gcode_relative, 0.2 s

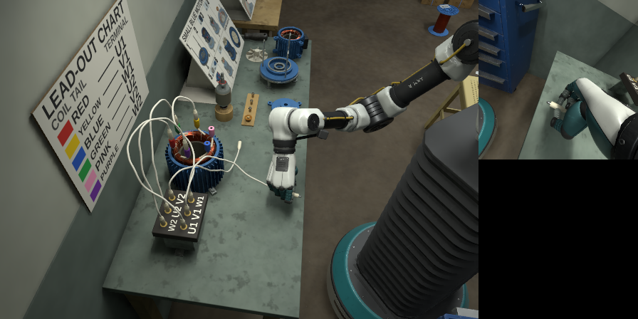R 477 -234 38, -14 19 -97, 71 70 4, 1, tips 18 34 106, 19 56 108, 7 44 66, -10 42 58, -22 41 53. Base. Camera 888 214 911, -31 -56 -77, -88 48 0

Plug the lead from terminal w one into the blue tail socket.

G91 G1 X1.3 Y-5.1 Z20.4 A-1.4 B-2.8 C2.3 S0.0
M100 (thumb) -0.6 1.0 -1.0
M100 (index) 0.1 -0.9 -0.1
M100 (middle) 0.0 0.0 -1.0
M100 (ring) 0.2 0.4 -1.0
M100 (little) 0.3 0.6 -1.0
